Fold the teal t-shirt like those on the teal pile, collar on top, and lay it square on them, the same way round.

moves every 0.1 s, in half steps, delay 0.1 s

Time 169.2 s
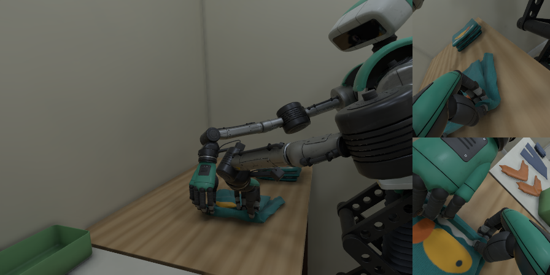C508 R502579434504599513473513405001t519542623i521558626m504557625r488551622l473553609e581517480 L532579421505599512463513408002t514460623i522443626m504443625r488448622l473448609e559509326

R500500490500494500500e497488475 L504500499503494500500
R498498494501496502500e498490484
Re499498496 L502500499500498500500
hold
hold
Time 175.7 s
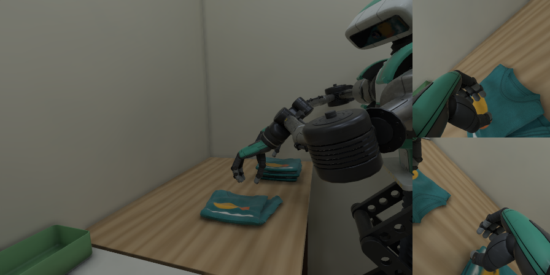C508 R566552496483599504403483519033t515522624i521571625m504571625r488572622l472574609e660501549 L539560442490599505589511456030t515476625i521431625m504430625r487430621l472428609e558517344

hold
R485510506
hold
hold
hold
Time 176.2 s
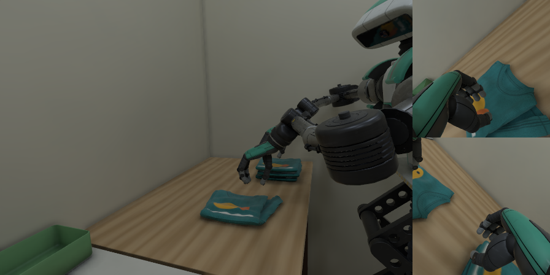C508 R566554496484599503403484519033t515522624i521571625m504571625r488572622l472574609e662501548 L539561442491600504589510456030t515476625i521431625m504430625r487430621l472428609e559517343

hold
hold
hold
hold
hold
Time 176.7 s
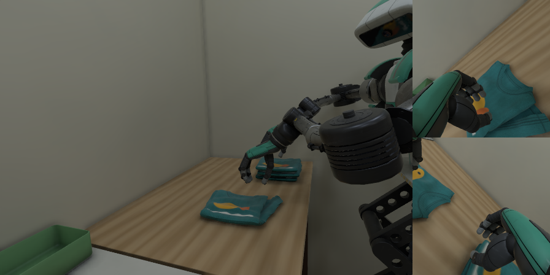C508 R567553496484599503403484519033t515522624i521571625m504571625r488572622l472574609e662501548 L539561442491600504589510456030t515476625i521431625m504430625r487430621l472428609e559517343

L506500505
L508504514500498500500
L510508520499496498500
L511508522
L512510523499498498500
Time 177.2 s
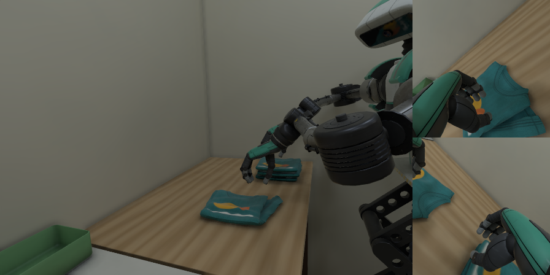C508 R567553496484599504403484519033t515522624i521571625m504571625r488572622l472574609e662501548 L541562446492600504590509458030t515476625i521431625m504430625r487430621l472428609e558519348

L513512525499496498500
L514516527498496497500
L514518527498496497500
L513520528498496497500
L513524525499496496500
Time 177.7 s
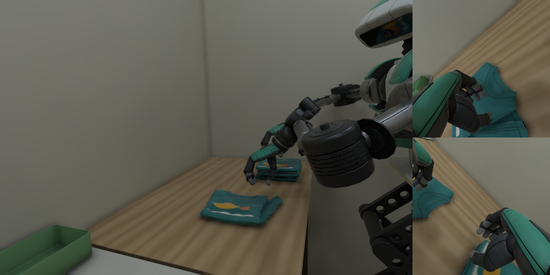C508 R567553496484599504403484519033t515522624i521571625m504571625r488572622l472574609e662501548 L545567453494600502592506461030t515476625i521431625m504430625r487430621l472428609e557523357

L511526519499496496500
L508526514499496496500
L505526511e501506514
L502526506
L501522502500500500500
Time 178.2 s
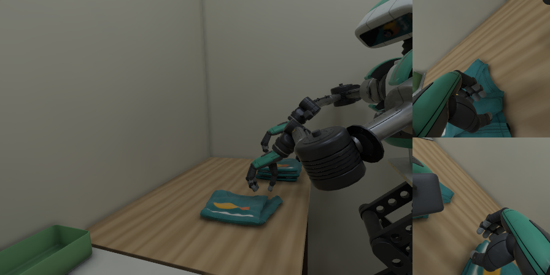C508 R567553496484599504403484519033t515522624i521571625m504571625r488572622l472574609e662501548 L547574457497600501593503463030t515476625i521431625m504430625r487430621l472428609e557526362

L502518499
L500510500
hold
hold
hold
L502502499
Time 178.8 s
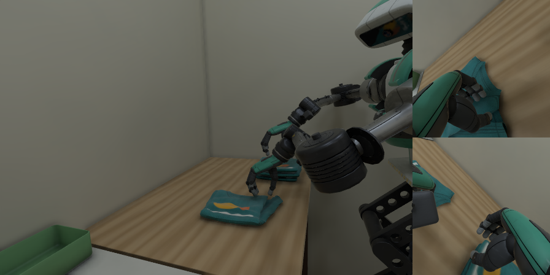C508 R567553496484599504403484519033t515522624i521571625m504571625r488572622l472574609e662501548 L547576457498600501593503463030t515476625i521431625m504430625r487430621l472428609e558527362

L502506499
L502508499
L502508499
L500508500
L500506500
